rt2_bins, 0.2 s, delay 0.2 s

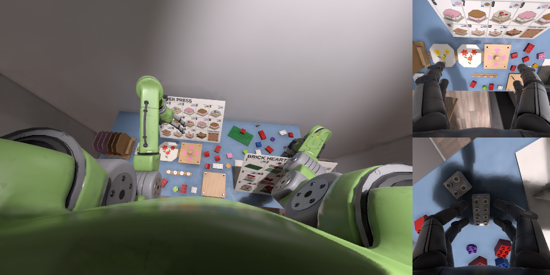R 444 -518 804, 0 0 -100, -89 45 0, 47, tips 19 -31 147, 18 31 147, -18 32 147, -18 -32 146. L 401 224 1073, 0 0 -100, 0 -100 0, 126, tips 18 74 147, 18 -74 147, -18 -74 147, -18 74 147. Base. Camera 93 5 1668, 41 4 -91, 11 -99 0

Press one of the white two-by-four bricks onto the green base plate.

0 128 128 128 128 128 128 229 128 134 128 128 123 128 128 122 128 128 134 128 128 128 128 128 128 128 0 128 128 128 128 128 128 128 128 128 128 128 128 128 128 128
